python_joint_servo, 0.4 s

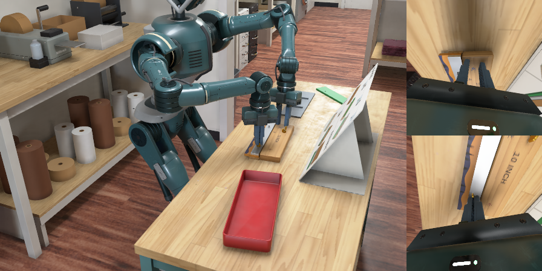R joints 84 48 -86 101 -94 90 -74, 468 -219 47, 0 0 -100, 80 60 0, 2. L joints 106 9 -118 85 -67 55 150, 480 -32 38, 3 -21 -98, 99 -10 5, 22. Torso joints 359. Base. Camera 991 -1452 760, -46 76 -46, 86 50 -3
right.servo_j([1.473, 0.841, -1.504, 1.766, -1.634, 1.573, -1.292])
right.gripper.move(0.002)
left.servo_j([1.855, 0.164, -2.063, 1.483, -1.165, 0.968, 2.616])
left.gripper.move(0.022)
torso.move(0.359)
base.move(0.000, 0.000, 0.000)

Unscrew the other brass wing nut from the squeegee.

right.servo_j([1.520, 0.838, -1.541, 1.760, -1.607, 1.572, -2.137])
right.gripper.move(0.000)
left.servo_j([1.862, 0.165, -2.061, 1.484, -1.163, 0.975, 2.616])
torso.move(0.351)
